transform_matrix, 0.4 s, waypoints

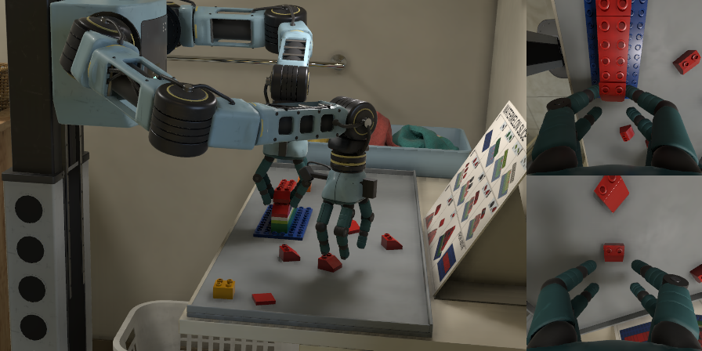R 511 -236 58, 0 0 -100, 42 91 0, 45, tips 19 -31 131, 19 31 131, -19 31 131, -19 -31 131. L 384 -59 85, -3 2 -100, 100 -2 -3, 24, tips 19 18 130, 19 -22 131, -19 -26 132, -19 26 132. Base. Camera 552 -1675 559, -12 96 -26, 99 13 3
right matrix: -0.907 0.422 0.000 0.511 0.422 0.907 -0.001 -0.236 0.000 -0.001 -1.000 0.058; gripper: 0.045; thumb: 0.019 -0.031 0.131; index: 0.019 0.031 0.131; middle: -0.019 0.031 0.131; ring: -0.019 -0.031 0.131
left matrix: 0.019 0.999 -0.033 0.384 1.000 -0.019 0.016 -0.059 0.015 -0.033 -0.999 0.085; gripper: 0.024; thumb: 0.019 0.018 0.130; index: 0.019 -0.022 0.131; middle: -0.019 -0.026 0.132; ring: -0.019 0.026 0.132
base: 0.000 0.000 0.000

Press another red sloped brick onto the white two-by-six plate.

right gripper: 0.046; middle: -0.019 0.031 0.132
left matrix: 0.019 0.999 -0.033 0.384 1.000 -0.018 0.016 -0.058 0.015 -0.033 -0.999 0.082; gripper: 0.010; thumb: 0.019 -0.007 0.119; index: 0.019 0.020 0.106
